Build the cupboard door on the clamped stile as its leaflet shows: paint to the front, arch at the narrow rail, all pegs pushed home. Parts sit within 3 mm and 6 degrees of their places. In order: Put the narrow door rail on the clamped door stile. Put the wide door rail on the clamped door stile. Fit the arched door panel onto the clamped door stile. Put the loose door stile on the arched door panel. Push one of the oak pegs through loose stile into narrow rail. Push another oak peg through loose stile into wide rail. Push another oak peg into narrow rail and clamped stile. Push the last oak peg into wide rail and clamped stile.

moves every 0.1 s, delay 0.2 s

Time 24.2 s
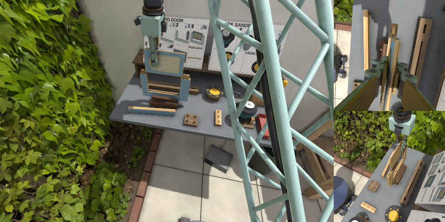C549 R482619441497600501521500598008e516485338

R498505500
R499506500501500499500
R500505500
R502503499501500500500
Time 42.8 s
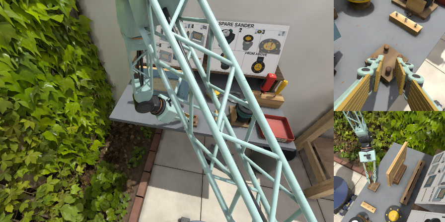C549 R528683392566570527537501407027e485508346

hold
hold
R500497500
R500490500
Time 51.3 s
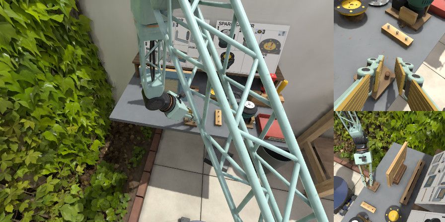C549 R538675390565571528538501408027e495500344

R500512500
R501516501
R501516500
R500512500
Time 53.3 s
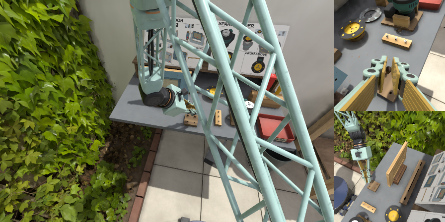C549 R536662391565568534515532407011e496491337

R486484515529519511500
R487485516529518512500
R488485516529517513500
R489484516529516513500
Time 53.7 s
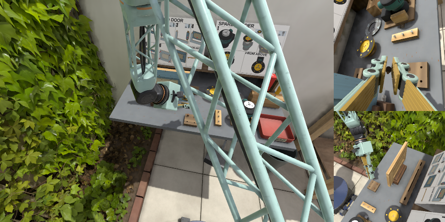C549 R530655397565563542481568429011e493489332

R489482516529516514500
R489480517528516515500
R490479518527515515500
R491477521526513515500
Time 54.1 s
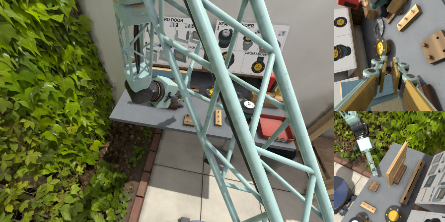C549 R525648405565557551451582470011e491488330

R492477522524511514500
R495483518517508510500
R498491512509504505500
R500497506504501501500
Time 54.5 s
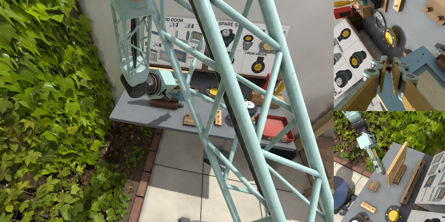C549 R521638413564552557432573510011e491485327

hold
R500500500
hold
hold
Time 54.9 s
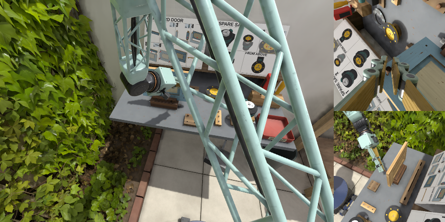C549 R521636416564550558431571515011e492485327

R500500502
R501500504
R502500505
R502500505
R501500505
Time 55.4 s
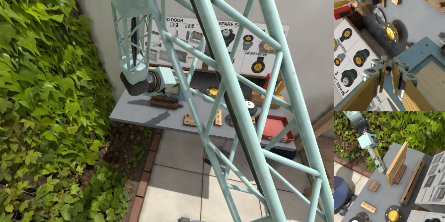C549 R521636416564550558431571515011e492485328

R501500505
R501500506
R502500508
R502499510
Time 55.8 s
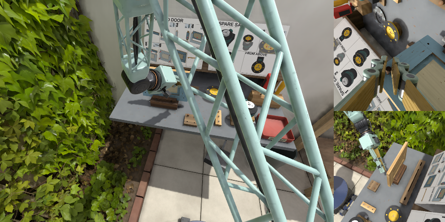C549 R522636419564550558431571515011e493486329

R502500510
R501499508
R501500506501499500500
R501500503
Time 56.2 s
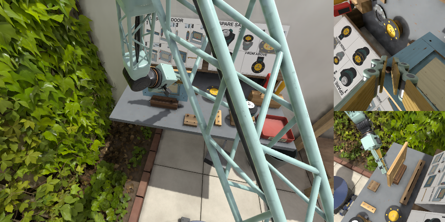C549 R523636422564550558431571515011e494487330

hold
hold
R500500500
R500500497500500500515
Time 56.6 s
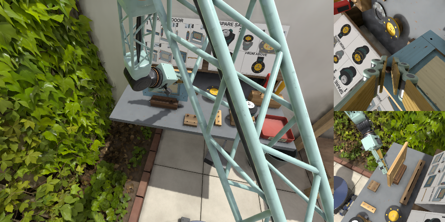C549 R523636423564550559431571515011e494487331

R500500497
hold
hold
hold
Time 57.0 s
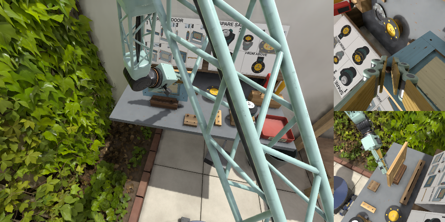C549 R523636423564550558431571515012e494487330

hold
R500500499
R498500492
R497501484
R497503474498499499500
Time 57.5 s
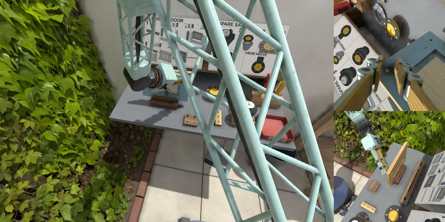C549 R523636422564550558431571515027e494487330

R498508468495497496500
R501516472486493491500
R504523480477490486500
R507525489473488483500
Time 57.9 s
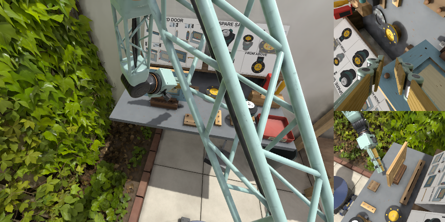C549 R522638413563550559432572511027e491485327

R505523494471486483500
R505522496470484484500
R506521497470484485500
R505520497471484486500
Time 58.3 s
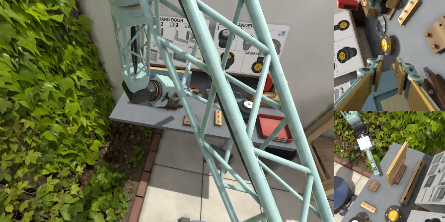C549 R524647406565555552452583472027e489489330

R504520497471483487500
R504518496472482489500
R504518497472482490500
R505519497472481490500
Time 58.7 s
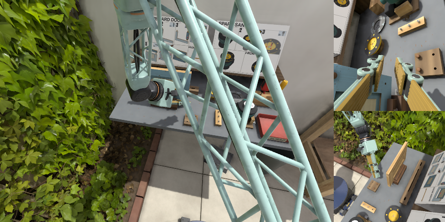C549 R526656405567561542482569429027e490493335

R505522497471480490500
R505524497471480491500
R505526499473481492500
R505523500480485495500
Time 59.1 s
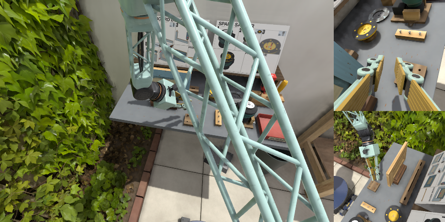C549 R528665403566567534514533407027e491497340

R503517501488491498500
R501508500494495499500
hold
hold
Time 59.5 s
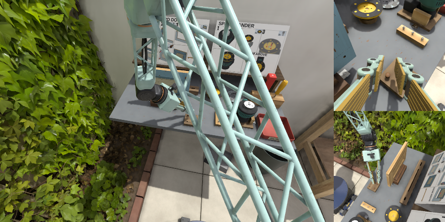C549 R530674403566570527536502407027e492503346

hold
R500506500
R500513500
R500518501
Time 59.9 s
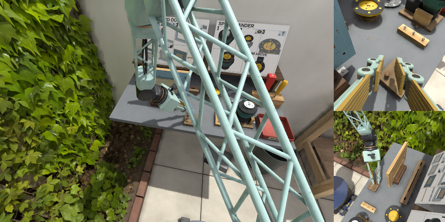C549 R530675403566570527538500408027e492504346

R500517501
R500512501501500501500
R500507500501500501473
hold
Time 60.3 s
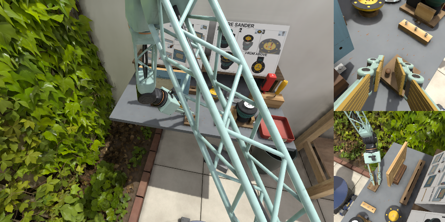C549 R530681403566570527538500407027e490509349

hold
R500500500
hold
hold
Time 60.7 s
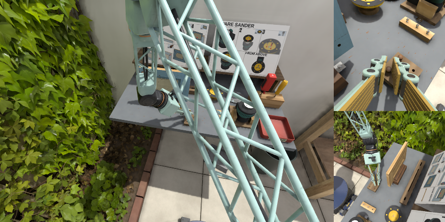C549 R530683403565571528538501407012e490510350

R500498500
R500491500
R499483500
R494475501500501500500
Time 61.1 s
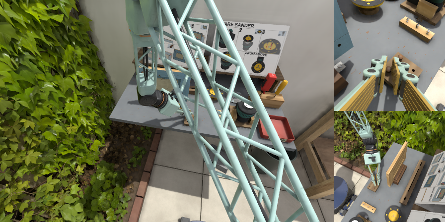C549 R530683403565571528538501408012e490510350

R488472503502502501500
R477478507508507503500
R467487511515512505500
R459494514522517508500
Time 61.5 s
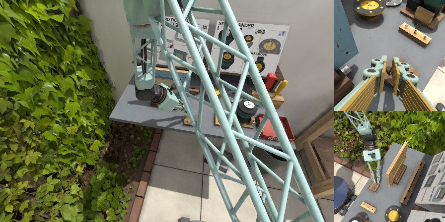C549 R527673404565571528537503407012e492502345

R457498515527519511500
R459499516529520514500
R462499515529520515500
R466499513528519516500
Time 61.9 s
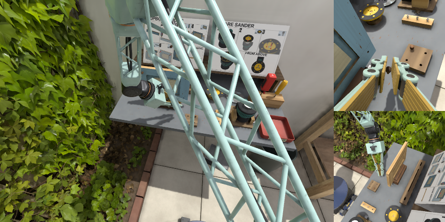C549 R511669409564569533512534407012e483503340

R466501513528518517500
R467502513527518517500
R468503513526518518500
R467504512526518519500
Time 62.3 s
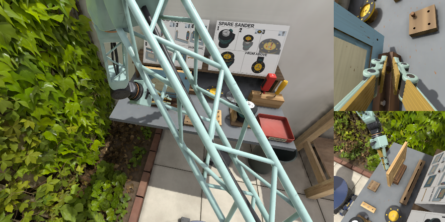C549 R496669415560567543475567430012e475506337

R466504511525517520500
R462506511525517521500
R459507511525517522500
R457510511523515521500
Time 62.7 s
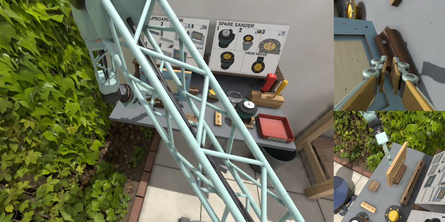C549 R482671421556565552441575471012e467510336

R459511512519512518500
R469510512514508514500
R482508510508504508500
R492504507504501504500
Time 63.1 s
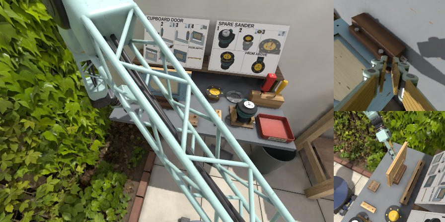C549 R464674426552562559419557511012e458518334

hold
R500500500500499501500
R501500500
hold
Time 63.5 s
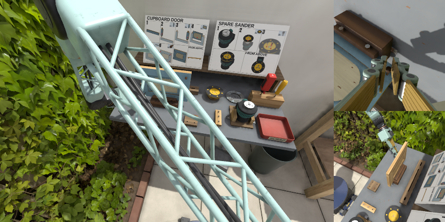C549 R459676429550561562416550519012e455521335

R501501502
R502500505
R502500506
R501500505
